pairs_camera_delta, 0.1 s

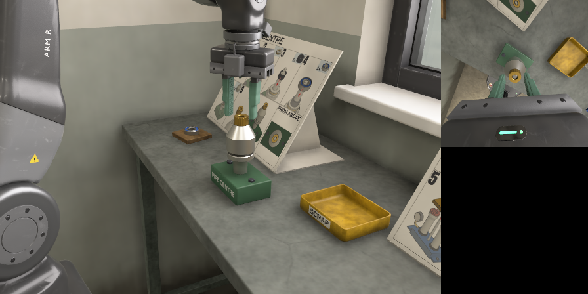R 40 -70 812, 0 92 39, 89 18 -41, 40. Base. Camera 425, 0 -92 -39

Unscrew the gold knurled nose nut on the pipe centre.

position x=+1 y=+7 z=+4 rotation rx=+0.0 ry=-1.4 rz=-0.6 | base forward=+0 left=+0 turn_left=+0.0
